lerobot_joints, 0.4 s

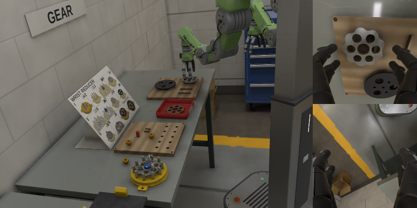R joints 31 -38 94 62 105 165 -16, 376 -373 144, 0 0 -100, 0 100 0, 126, tips 18 -74 147, 18 74 147, -18 74 147, -18 -74 147. L joints -21 32 20 54 130 135 96, 594 4 60, 0 0 -100, -58 82 0, 106, tips 19 61 147, 18 -61 147, -18 -61 146, -18 61 147. Torso joints 763. Base. Camera -744 1220 761, 74 -51 -44, -62 -77 -14
{"right_j1.pos": 30.7, "right_j2.pos": -38.0, "right_j3.pos": 94.2, "right_j4.pos": 62.1, "right_j5.pos": 105.1, "right_j6.pos": 164.7, "right_j7.pos": -15.6, "right_grip.pos": 100, "right_thumb_x.pos": 18.4, "right_thumb_y.pos": -73.8, "right_thumb_z.pos": 146.7, "right_index_x.pos": 18.4, "right_index_y.pos": 73.7, "right_index_z.pos": 146.7, "right_middle_x.pos": -18.4, "right_middle_y.pos": 73.7, "right_middle_z.pos": 146.7, "right_ring_x.pos": -18.4, "right_ring_y.pos": -73.7, "right_ring_z.pos": 146.7, "left_j1.pos": -20.7, "left_j2.pos": 31.8, "left_j3.pos": 20.4, "left_j4.pos": 53.8, "left_j5.pos": 129.9, "left_j6.pos": 134.6, "left_j7.pos": 95.7, "left_grip.pos": 84, "left_thumb_x.pos": 18.6, "left_thumb_y.pos": 60.5, "left_thumb_z.pos": 147.2, "left_index_x.pos": 18.4, "left_index_y.pos": -61.1, "left_index_z.pos": 146.7, "left_middle_x.pos": -18.4, "left_middle_y.pos": -60.7, "left_middle_z.pos": 146.4, "left_ring_x.pos": -18.4, "left_ring_y.pos": 60.8, "left_ring_z.pos": 146.9, "t1.pos": 763.4, "forward.pos": 0.0, "left.pos": 0.0, "turn_left.pos": 0.0}

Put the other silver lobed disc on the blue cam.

{"right_j1.pos": 30.7, "right_j2.pos": -38.0, "right_j3.pos": 94.2, "right_j4.pos": 62.1, "right_j5.pos": 105.1, "right_j6.pos": 164.7, "right_j7.pos": -15.6, "right_grip.pos": 100, "right_thumb_x.pos": 18.4, "right_thumb_y.pos": -73.8, "right_thumb_z.pos": 146.7, "right_index_x.pos": 18.4, "right_index_y.pos": 73.6, "right_index_z.pos": 146.7, "right_middle_x.pos": -18.4, "right_middle_y.pos": 73.6, "right_middle_z.pos": 146.7, "right_ring_x.pos": -18.4, "right_ring_y.pos": -73.6, "right_ring_z.pos": 146.7, "left_j1.pos": -20.7, "left_j2.pos": 32.8, "left_j3.pos": 15.6, "left_j4.pos": 53.4, "left_j5.pos": 134.9, "left_j6.pos": 127.1, "left_j7.pos": 100.8, "left_grip.pos": 83, "left_thumb_x.pos": 18.6, "left_thumb_y.pos": 60.6, "left_thumb_z.pos": 147.1, "left_index_x.pos": 18.4, "left_index_y.pos": -60.5, "left_index_z.pos": 146.8, "left_middle_x.pos": -18.4, "left_middle_y.pos": -61.4, "left_middle_z.pos": 146.7, "left_ring_x.pos": -18.4, "left_ring_y.pos": 60.6, "left_ring_z.pos": 146.8, "t1.pos": 763.4, "forward.pos": 0.0, "left.pos": -0.1, "turn_left.pos": 0.0}
